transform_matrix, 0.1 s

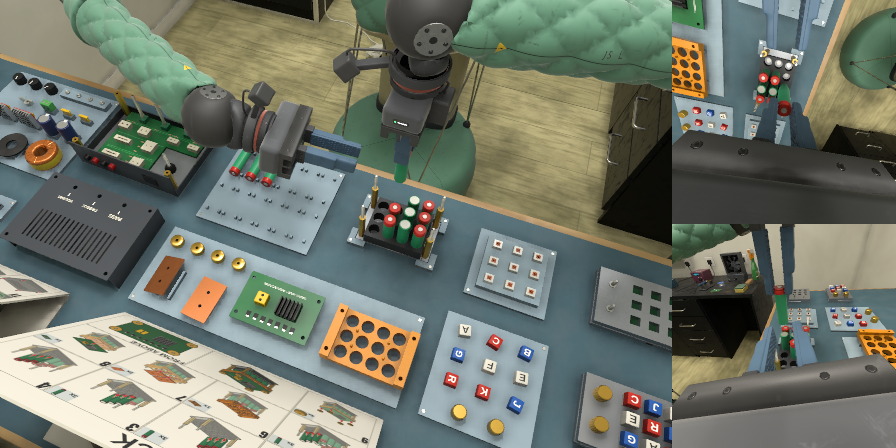R 719 67 151, -14 98 -15, 98 17 15, 23. L 704 142 185, 1 -1 -100, -100 0 -1, 17. Base. Camera 1134 222 698, -47 -21 -86, -38 93 -1
right matrix: -0.169 0.975 -0.143 0.719 0.130 0.166 0.977 0.067 0.977 0.146 -0.155 0.151; gripper: 0.023
left matrix: 0.005 -1.000 0.007 0.704 -1.000 -0.005 -0.005 0.142 0.005 -0.007 -1.000 0.185; gripper: 0.017
base: 0.000 0.000 0.000

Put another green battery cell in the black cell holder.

right matrix: -0.261 0.943 -0.205 0.716 0.194 0.260 0.946 0.045 0.946 0.207 -0.251 0.150
left matrix: 0.005 -1.000 0.006 0.700 -1.000 -0.005 -0.004 0.143 0.004 -0.006 -1.000 0.181; gripper: 0.000
